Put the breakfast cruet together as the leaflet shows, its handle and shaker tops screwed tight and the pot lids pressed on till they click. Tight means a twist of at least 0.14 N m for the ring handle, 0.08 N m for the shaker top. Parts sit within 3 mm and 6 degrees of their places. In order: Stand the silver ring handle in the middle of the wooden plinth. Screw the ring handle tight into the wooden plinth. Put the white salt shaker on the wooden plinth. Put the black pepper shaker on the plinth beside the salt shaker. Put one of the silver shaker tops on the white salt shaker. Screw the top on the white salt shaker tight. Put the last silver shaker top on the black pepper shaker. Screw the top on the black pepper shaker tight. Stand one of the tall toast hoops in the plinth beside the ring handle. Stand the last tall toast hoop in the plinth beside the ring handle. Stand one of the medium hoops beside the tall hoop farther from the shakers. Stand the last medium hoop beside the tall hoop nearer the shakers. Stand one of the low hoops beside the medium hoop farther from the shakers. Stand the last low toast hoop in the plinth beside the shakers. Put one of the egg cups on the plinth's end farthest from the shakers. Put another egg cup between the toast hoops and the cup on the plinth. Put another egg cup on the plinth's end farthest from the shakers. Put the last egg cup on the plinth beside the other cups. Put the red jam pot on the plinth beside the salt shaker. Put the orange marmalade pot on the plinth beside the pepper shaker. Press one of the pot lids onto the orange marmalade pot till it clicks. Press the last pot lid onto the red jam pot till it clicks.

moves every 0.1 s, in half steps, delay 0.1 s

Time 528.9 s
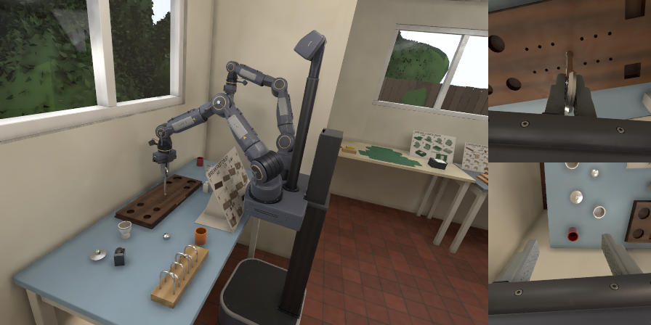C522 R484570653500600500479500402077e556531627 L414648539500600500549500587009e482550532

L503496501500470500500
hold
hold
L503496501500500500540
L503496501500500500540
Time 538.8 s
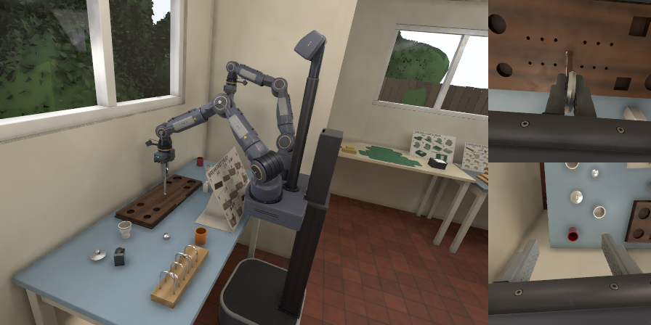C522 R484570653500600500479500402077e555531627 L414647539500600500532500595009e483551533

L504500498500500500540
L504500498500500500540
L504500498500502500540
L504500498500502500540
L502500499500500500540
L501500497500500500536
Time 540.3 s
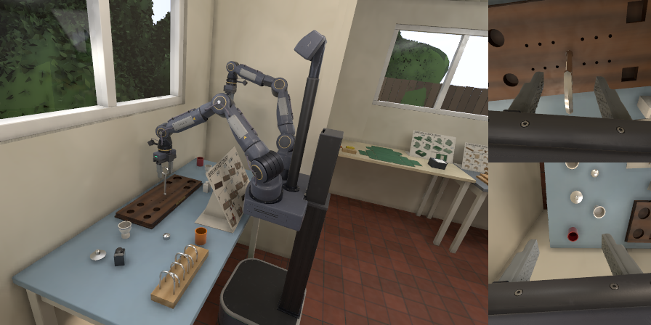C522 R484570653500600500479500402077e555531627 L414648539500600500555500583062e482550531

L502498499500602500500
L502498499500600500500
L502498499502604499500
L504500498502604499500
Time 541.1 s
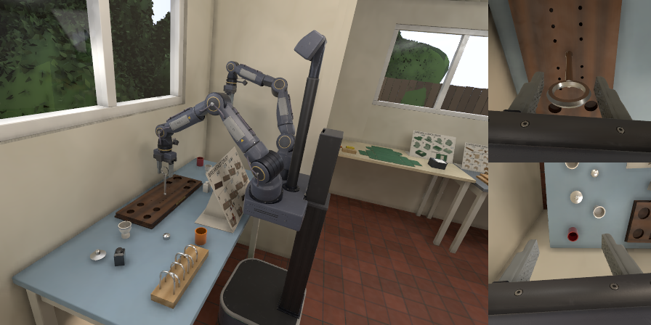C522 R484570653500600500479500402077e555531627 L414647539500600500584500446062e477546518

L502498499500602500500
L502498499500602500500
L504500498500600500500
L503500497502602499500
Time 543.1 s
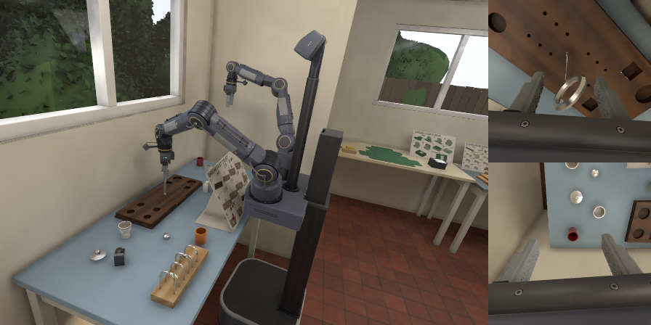C522 R484570653500600500479500402077e555531627 L414648539500600500476501597062e465555490

L503498497500570500500
L504500498500544500500
L504500498500520500500
hold
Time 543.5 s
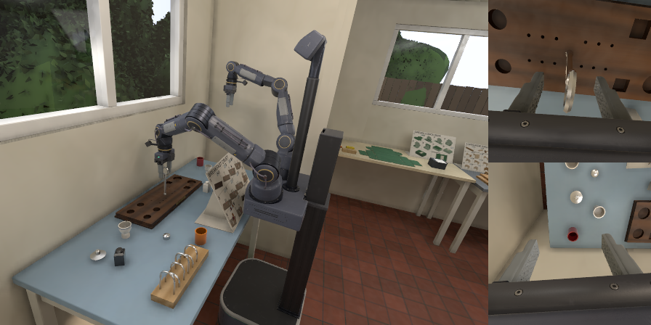C522 R484570653500600500479500402077e555531627 L414647539501600500530500595062e464557487

hold
L502498499501498502460
L502498499501500502460
L501498497500500500460
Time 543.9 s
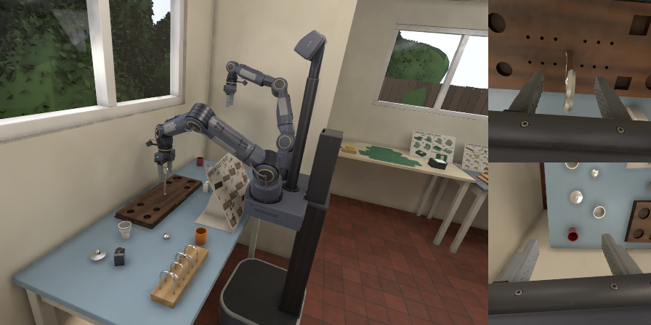C522 R484570653500600500479500402077e555531627 L414648539500600500532500595062e464557487

L501498497500500500460
L502500499500500500460
L502500499500500500471
L502498499
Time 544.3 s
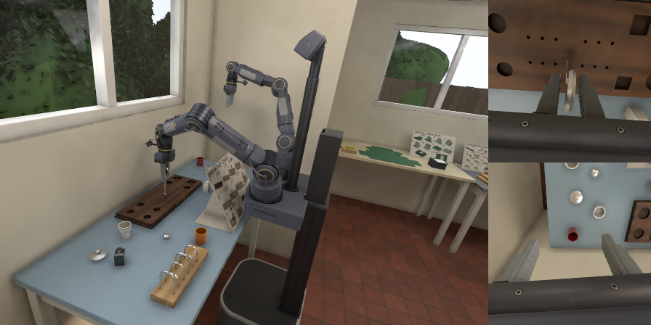C522 R484570653500600500479500402077e555531627 L414648538500600500532500595015e464557486

hold
hold
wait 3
L502498499500476500500
L502498499500448500500
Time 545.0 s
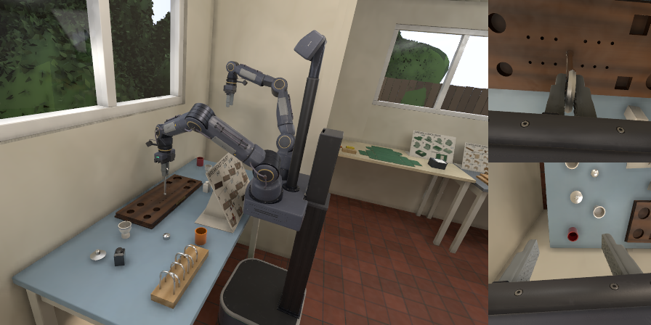C522 R484570653500600500479500402077e555531627 L414648538500600500530500595009e464557487

L502498499500424500500
L502498499500406500500
L502498499500398500500
L501498497500396500500
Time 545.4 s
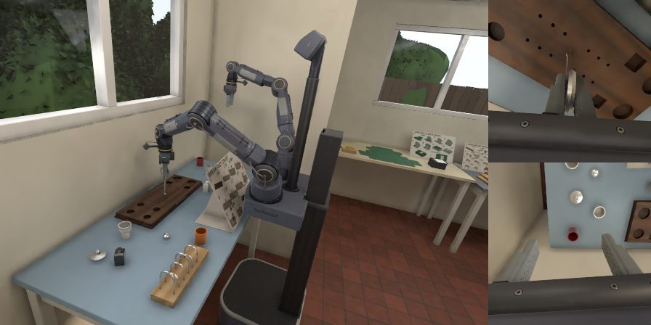C522 R484570653500600500479500402077e556531627 L414648539500600500469500595009e465555489

L501498497500398500500
L501498497498396501500
L500498496498396501500
L502498495500398500500
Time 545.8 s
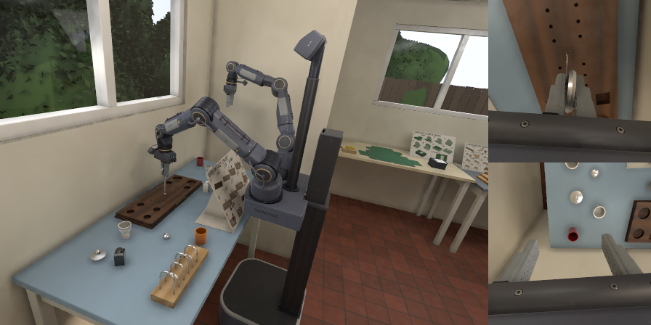C522 R484570653500600500479500402077e556531627 L414648539500600501411500546009e467551494

L502498495500396500500
L503500497499396498500
L503500497499398498500
L503500497497398499500
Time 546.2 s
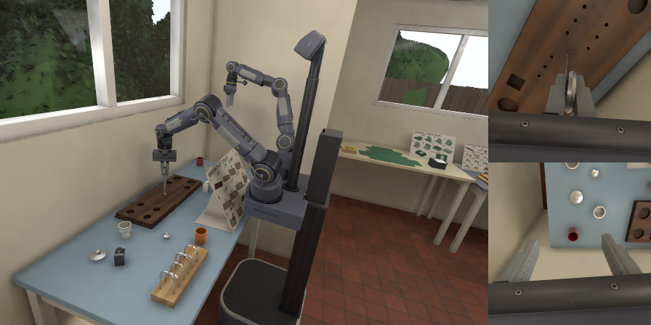C522 R484570653500600500479500402077e556531627 L414648539500600501405500469009e470549499

L505498496497398499500
L505498496499396498500
L505498496499396498500
L506498498499396498500
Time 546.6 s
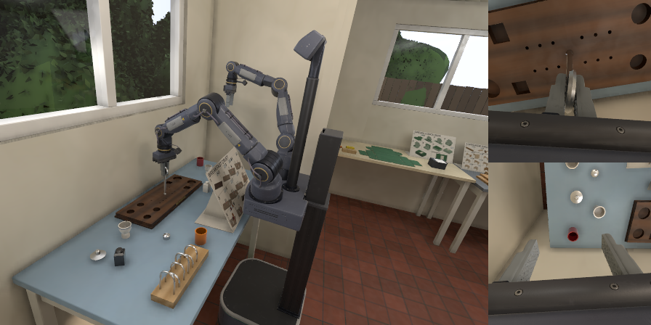C522 R483570653500600500479500402077e556531627 L414648539499600500453500412009e472547505

L506498498499396498500
L506498498500400500500
L506498498500396500500
L506498500499398498500
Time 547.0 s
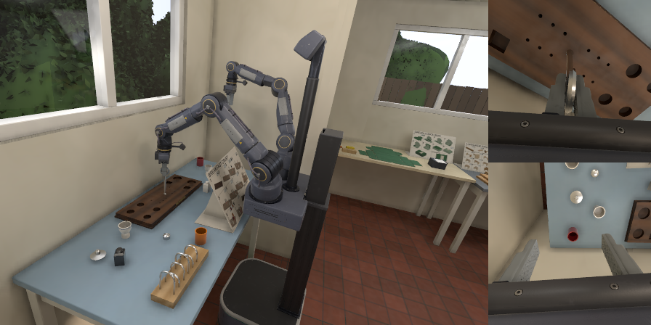C522 R484570653500600500479500402077e556531627 L413648539499600500530500405009e475546511

L506498500499398498500
L504498500500398500500
L504498500500398500500
L505498502500398500500
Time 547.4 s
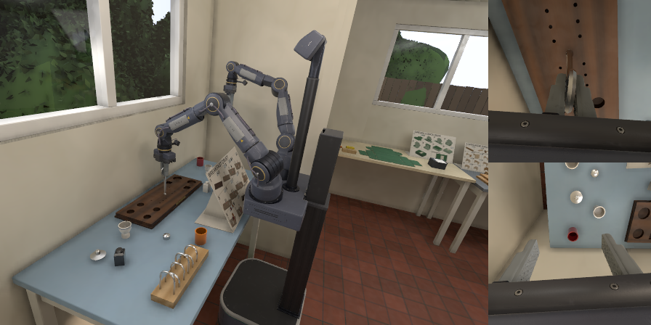C522 R484570653500600500479500402077e556531627 L414647538500600499588500453009e477546517

L503500503500396500500
L503500503500396500500
L503500503500398500500
L502500504500400500500
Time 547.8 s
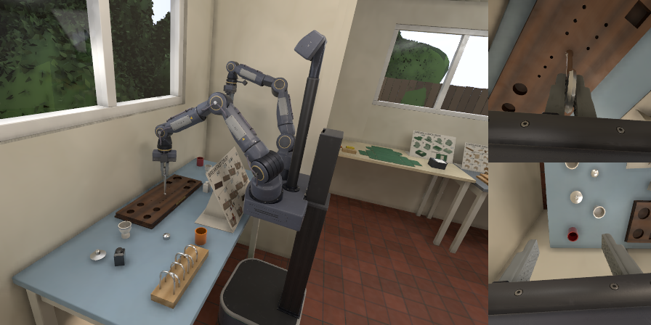C522 R484570653500600500479500402077e555531627 L414647538500600499596500529009e479548524

L502498504500396500500
L501498502501400502500
L501498502501418502500
L500498500501442502500
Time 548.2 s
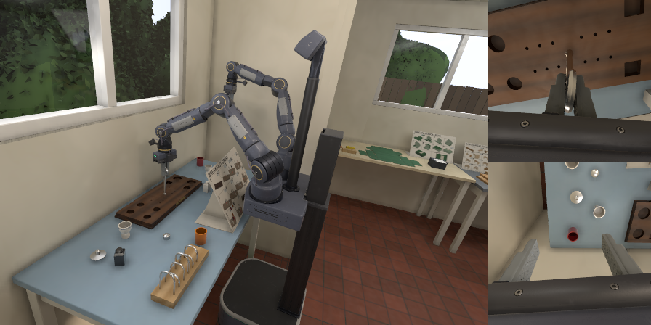C522 R484570653500600500479500402077e555531627 L414647538501600500550500587009e482550531

L500498500501470502500
hold
hold
L498498501500502500540
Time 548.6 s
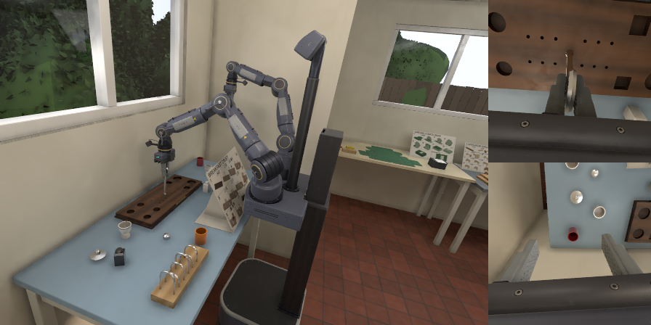C522 R484570653500600500479500402077e555531627 L414647538501600500531500595009e483551533

L498498501500502500540
L498498501501502502540
L498498501501502502540
L501500497500500500540
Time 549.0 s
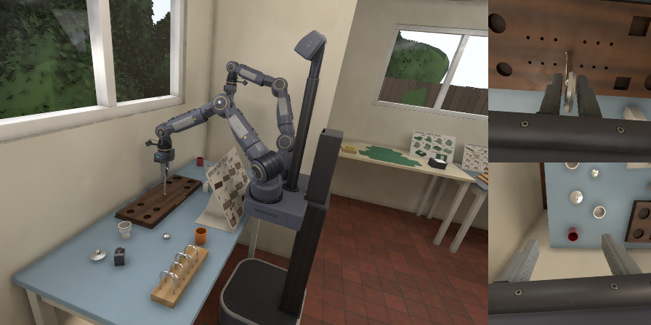C522 R484570653500600500479500402077e555531627 L414647539501600500532500595024e482551533

L503500497500500500530
hold
hold
hold
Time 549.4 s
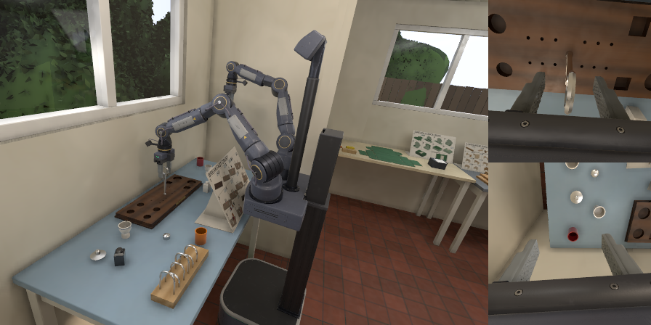C522 R484570653500600500479500402077e555531627 L414647539501600500532500595062e482551533

hold
L501500497500504500500
L501498497500524500500
L501498497500548500500
L501498497500574500500
